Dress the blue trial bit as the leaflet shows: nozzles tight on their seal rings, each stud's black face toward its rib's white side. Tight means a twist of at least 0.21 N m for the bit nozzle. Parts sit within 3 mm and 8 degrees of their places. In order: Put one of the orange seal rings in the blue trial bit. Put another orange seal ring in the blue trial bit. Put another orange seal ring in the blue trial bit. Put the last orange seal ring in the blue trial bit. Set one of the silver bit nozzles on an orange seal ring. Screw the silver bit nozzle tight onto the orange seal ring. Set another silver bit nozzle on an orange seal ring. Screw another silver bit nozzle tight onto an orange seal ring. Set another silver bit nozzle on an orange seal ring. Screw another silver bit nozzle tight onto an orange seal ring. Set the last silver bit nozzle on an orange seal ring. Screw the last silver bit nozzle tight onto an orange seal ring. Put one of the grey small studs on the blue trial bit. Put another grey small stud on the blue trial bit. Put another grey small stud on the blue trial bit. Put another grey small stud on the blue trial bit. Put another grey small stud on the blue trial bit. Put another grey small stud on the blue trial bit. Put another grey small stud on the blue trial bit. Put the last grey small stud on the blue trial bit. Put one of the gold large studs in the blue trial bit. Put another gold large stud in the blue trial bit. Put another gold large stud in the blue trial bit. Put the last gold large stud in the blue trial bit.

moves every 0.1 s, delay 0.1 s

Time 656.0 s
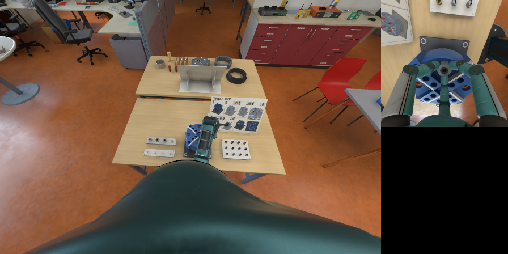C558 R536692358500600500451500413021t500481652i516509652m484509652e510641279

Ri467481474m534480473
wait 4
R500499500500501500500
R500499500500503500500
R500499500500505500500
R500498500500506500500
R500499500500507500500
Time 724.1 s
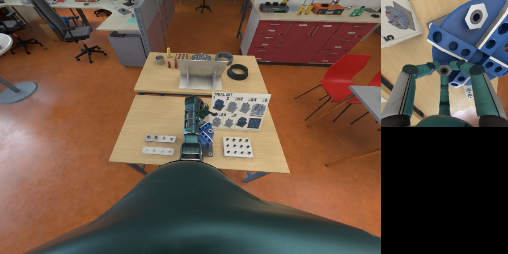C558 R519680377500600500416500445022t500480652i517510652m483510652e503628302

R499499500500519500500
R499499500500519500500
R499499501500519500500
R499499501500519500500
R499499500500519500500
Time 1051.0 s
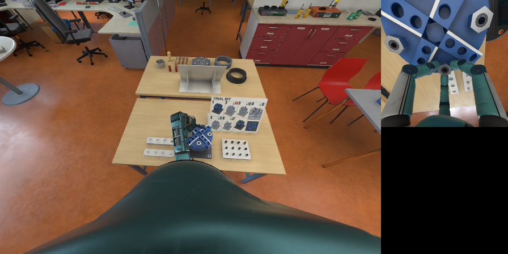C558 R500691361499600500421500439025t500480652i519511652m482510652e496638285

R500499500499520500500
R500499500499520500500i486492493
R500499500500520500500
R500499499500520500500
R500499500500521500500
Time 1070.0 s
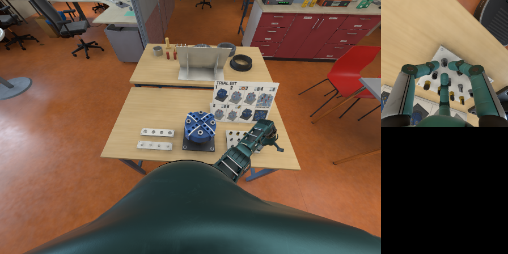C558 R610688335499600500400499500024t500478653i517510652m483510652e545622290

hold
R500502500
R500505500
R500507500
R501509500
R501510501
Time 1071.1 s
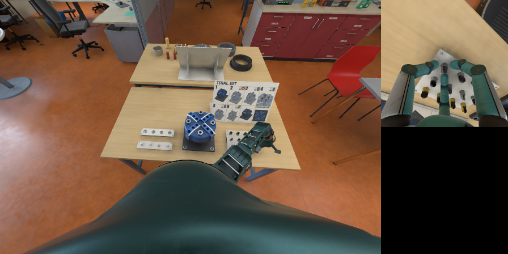C558 R611695335499600500400499500028t500477653i519511652m481511652e547620292

hold
hold
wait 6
R499501500
R499502500
hold
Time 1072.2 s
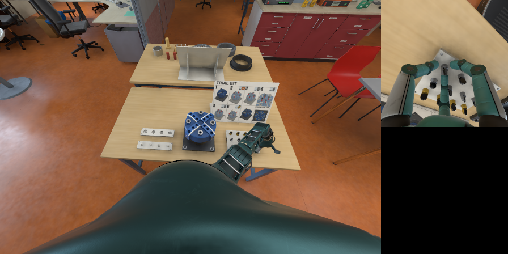C558 R610696335500600500400500500028t500478653i519511652m481511652e547620292

hold
Rt500504500i498499500m502499500
Rt500506500i496498500m504498500
Rt500506500i496498500m504497500
Rt500506500i496498500m504497500
Rt500506500i496498500m505497500
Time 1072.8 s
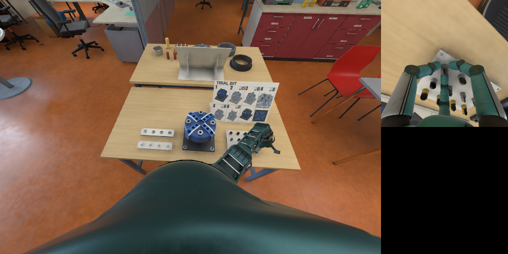C558 R610696336500600500400500500019t500483653i516509652m484509653e547620292

Rt500506500i496498500m505497500
Rt500501500i496497500m501500500
R499502500500500500500t500504498i497498498m504498498
Rt500508496i492495495m509495495
Rt500512494i487493492m514492492
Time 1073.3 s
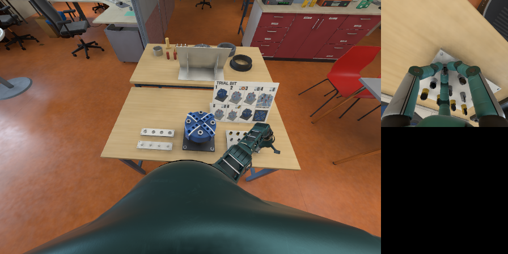C558 R610696336500600500400500500012t500487653i513508653m487508653e547620292

Rt500512494i487492492m515491491
hold
Rm514492492
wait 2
R499499500
R499494500e500495499
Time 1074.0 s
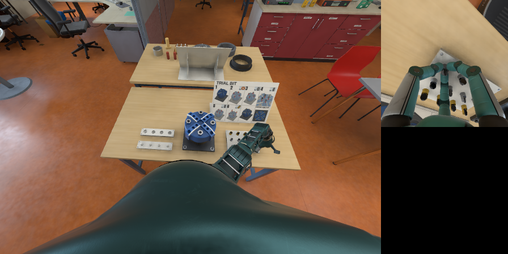C558 R610696336500600500400500500010t500488652i512507652m488507652e546620292

R500487500e500487500
R500479500e500481499
R500473500e499481498
R500473500e499481498
R500477500e500480499
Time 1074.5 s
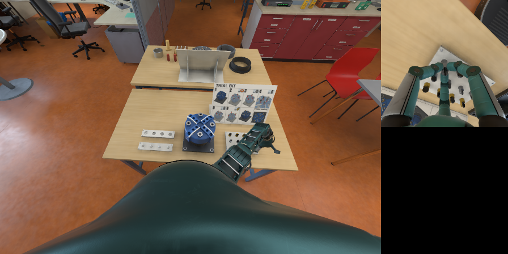C558 R610694336500600500400500500010t500488652i512507652m488507652e546619291

R500480500e500479500
R500479500e500479500
R500478500e500479500
R500478500e500479500
R500480500e500479500
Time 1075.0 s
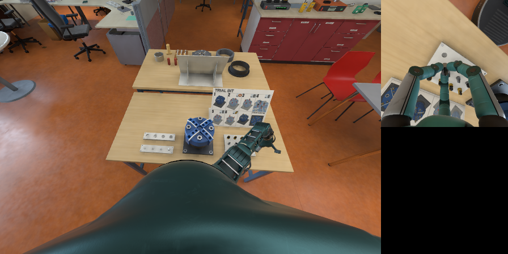C558 R610694335500600500400500500010t500488652i512507652m488507652e546621291

R500480500e500480500
R500480500e500480500
R500480500e500479500
R500480500e500479500
R500481500e500479500
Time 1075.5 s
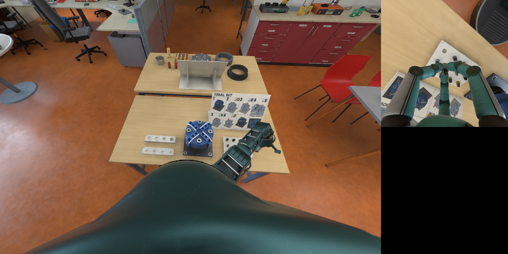C558 R610694335500600500400500500010t500488652i512507652m488507652e546619291

R500486500e501477501
R500493500
hold
hold
hold
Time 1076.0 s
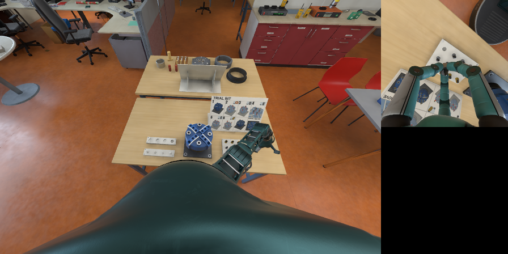C558 R610696336500600500400500500010t500488652i512507652m488507652e547620292

hold
R489494503
R477488507500501500500
R464482511500502500500
R457480513500502500500
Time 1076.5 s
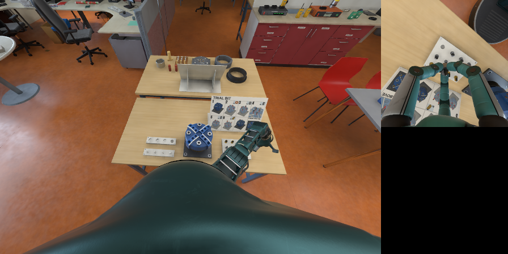C558 R604693337500600500400500501010t500488652i512507652m488507652e540625290

R454480513500502500500
R454482513500503500500
R453484514500503501500
R453486516500503501500
R452486517499503501500
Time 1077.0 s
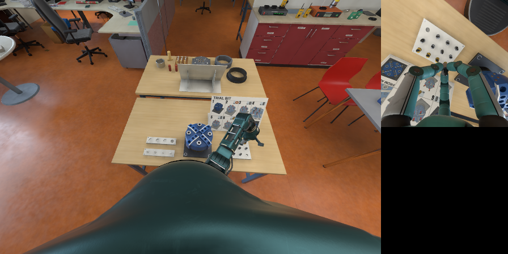C558 R581683344500600501400500506010t500488652i512507652m488507652e526632290

R451488516
R450490516500502500500
R451493516500503500500
R451497515500503501500
R450499514500503501500
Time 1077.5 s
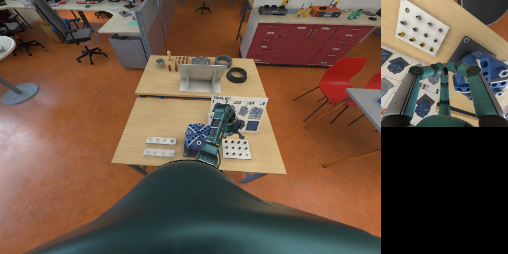C558 R556678353501600500401501511010t500488652i512507652m488507652e516633293

R450501514500503501500
R450500515499503501500
R450501515499502501500
R451502515500502500500
R455501512500503500500
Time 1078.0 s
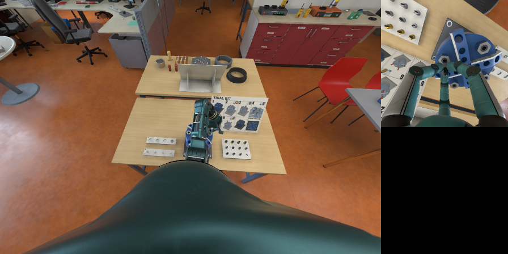C558 R531679360500600500401500515010t500488652i512507652m488507652e505631298

R462500510
R471502508500502501500
R479506506
R487508504
R491509503
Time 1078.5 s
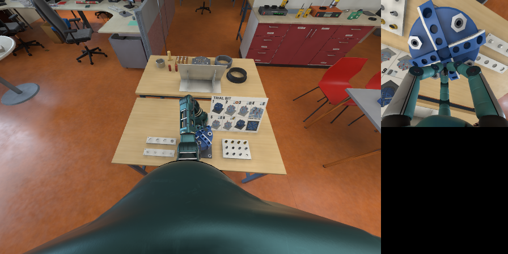C558 R515681365500600500402500519010t500488652i512507652m488507652e499628302

R495506502
R497503502
R499501501
hold
hold
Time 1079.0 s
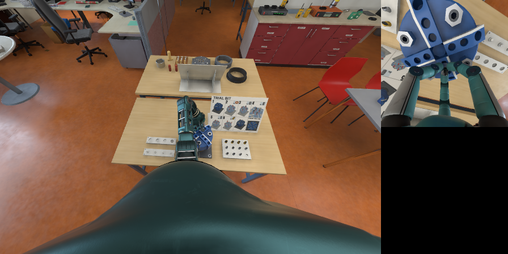C558 R513683365500600500402500519010t500488652i512507652m488507652e499628303

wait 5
R501501500500502500500
R502502500500503500500
R502502501
R501502501
R500503501
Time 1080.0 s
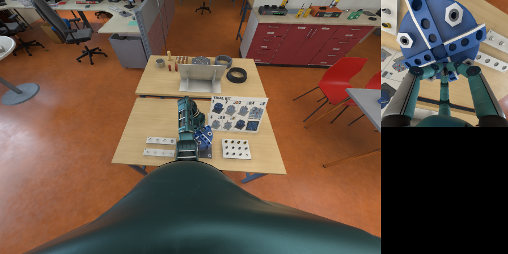C558 R513684366500600500402500521010t500488652i512507652m488507652e499627303

R499503500
R499502500
R499502500
R499502501
R499503501
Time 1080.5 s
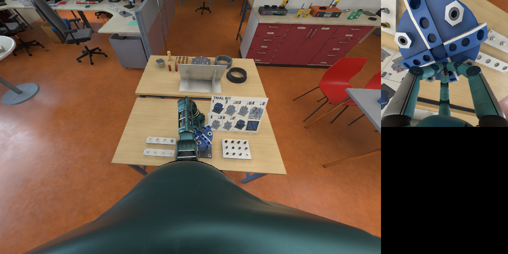C558 R513685366500600500402500521010t500488652i512507652m488507652e499627304

R500503501i487494493
R500504501
R500505501
hold
hold
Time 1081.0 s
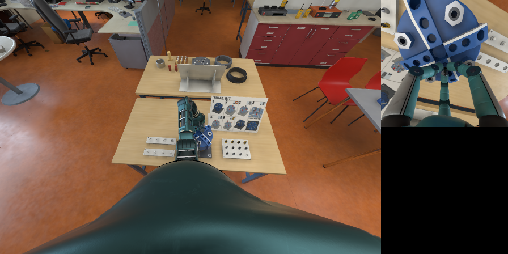C558 R513686366500600500402500521010t500488652i512507652m488507652e499627305

hold
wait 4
R500504501
R500503500
hold
R501503502
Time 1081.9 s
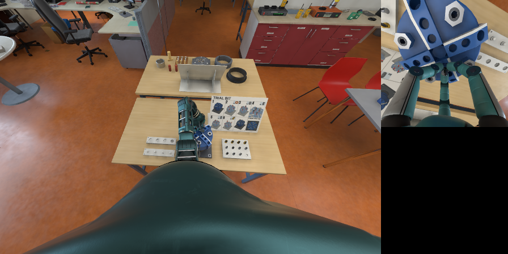C558 R513686366500600500402500521010t500488652i512507652m488507652e499627304

R500501503
R499499502
R498499501
R498499500
R499499499
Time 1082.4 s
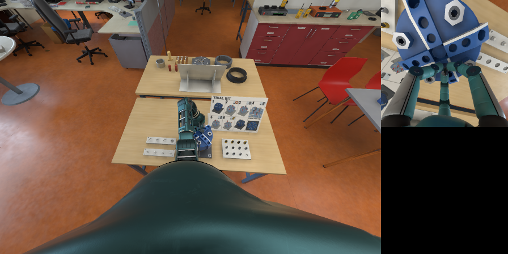C558 R513686366500600500402500521010t500488652i512507652m488507652e498627304

R501500499
hold
R500501500
hold
hold
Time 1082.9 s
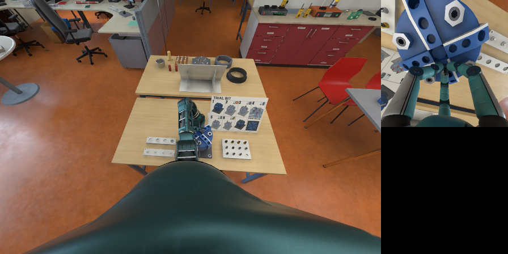C558 R513687366500600500402500521010t500488652i512507652m488507652e499627303

hold
R500501501
R500502500
hold
R500501501
hold
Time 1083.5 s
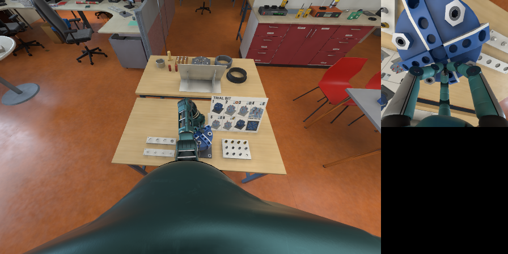C558 R513687366500600500402500521010t500488652i512507652m488507652e499627304

hold
Rt500508496i490495495m510494494
Rt500503499i497498499m504498499
Rt500499500i501500500m499500500
Rt500499500m499501500
Rt500498500i501501500m498501500
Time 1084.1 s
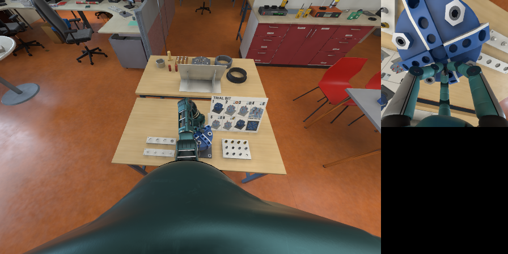C558 R513687366500600500402500521013t500487653i514508652m487508653e499627304

Rt500498500i502501500m498501500
Rt500495500i503502500m496502500
Rt500495500i503502499m496502500
Ri503502499m496502500
Rt500497500i501501500
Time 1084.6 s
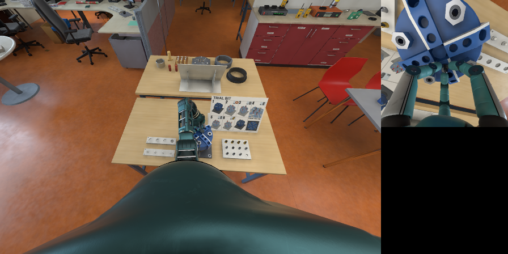C558 R513687366500600500402500521020t500483652i517510652m484509652e499627304

Ri499499500m498501500
Rt500497501i500500501m499500501
Rt500501500i499499500m502499500
Rt500506498i494497497m507496497
Rt500510496i489493494m512493494
Rt500498501i501501501m499501501
R500500500t500494502m495503503
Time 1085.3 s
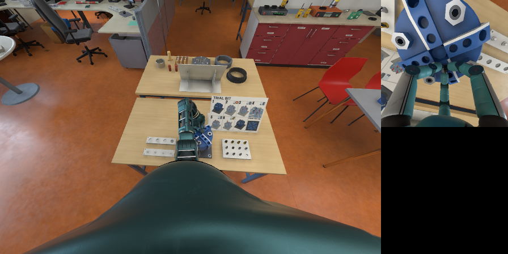C558 R513687366500600500402500521010t500487650i512507649m489507649e499627304

Rt500493503i506503504m494504504
Rt500494502i503502502m496502502
R500500499t500493501i504502501m495503501
R500499499m495503501
R500496500m495503500
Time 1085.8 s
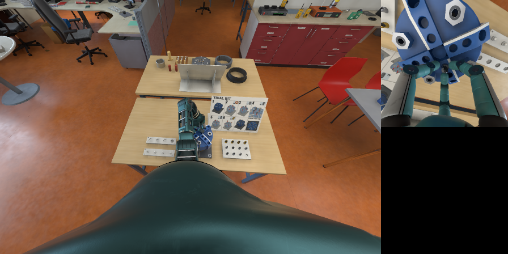C558 R513687366500600500402500521024t500478653i517510653m483510653e499627304

R500492501t500501500m498501500
R500489501i500500499m501500500
R500488501t500502500m502499500
R500490500
R500492501
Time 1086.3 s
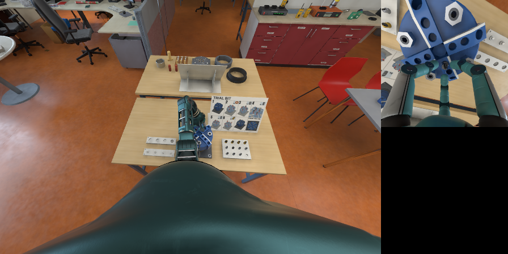C558 R513683366500600500402500521029t500477653i519511652m480512653e499627304

R500495500t500501500
hold
hold
hold
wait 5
R511493498i499500501m501500500
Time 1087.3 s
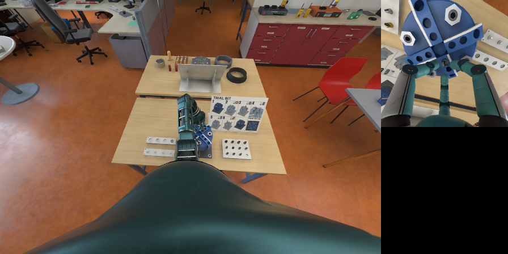C558 R513681366500600500402500521027t500478653i519511652m481511653e499627304

R523487495500501500500
R538488492500502500500
R546494489500502500500
R551498487500502500500
R552500486500502500500
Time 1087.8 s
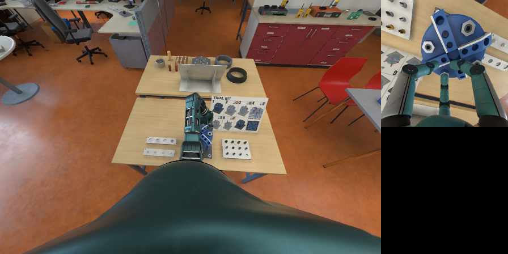C558 R529677362500600500403500523027t500478653i519511653m481511653e507629301

R554500486500503500500
R555501486
R554506486500502499500
R552511487500502499500
R542516489500502499500
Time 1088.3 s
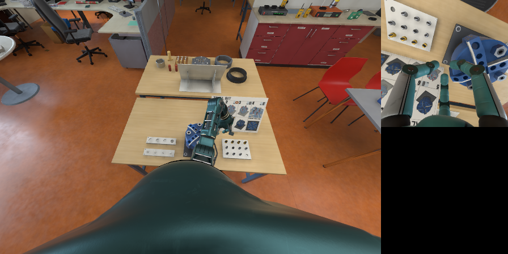C558 R554678356499600500404499527026t500478653i519511653m481511653e517629298

R532518491500502499500
R524518493
R520515496
R514512497
R509509497501501500500
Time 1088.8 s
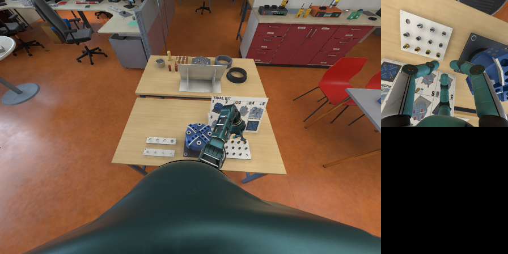C558 R570686351500600500404500529026t500478653i519511653m481511653e525628297

R506506498
R504504498
hold
hold
hold
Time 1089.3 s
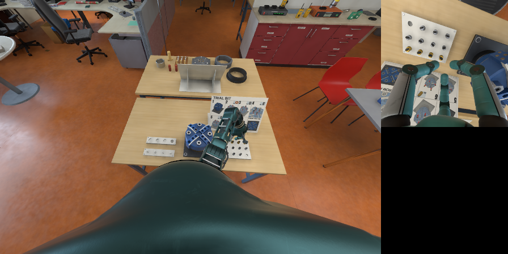C558 R573689350500600500405499530026t500478653i519511653m481511653e526627297

R500500500
R500504500
R500510500e500508501
R500517500e500517501
R500524500e500522501
R500527501e500521501
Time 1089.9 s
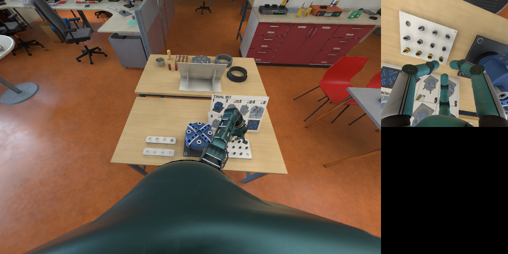C558 R573690350500600500405499530026t500478653i519511653m481511653e526627297

R500524500e500521501
R500521500e500521500
R500520500e500521500
R500522500e500521501
R500521500e500521500
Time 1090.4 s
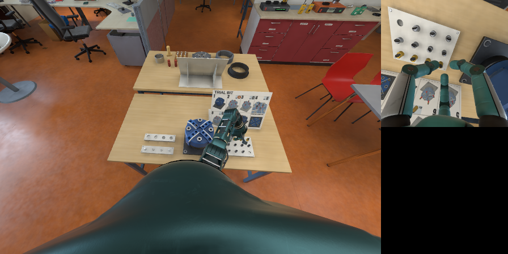C558 R574691351500600500405499530026t500478653i519511653m481511653e526627297

R500520500e500521500
R500521500e500521500
R500521500e500521500
R500520500e500521500
R500518500e500521500
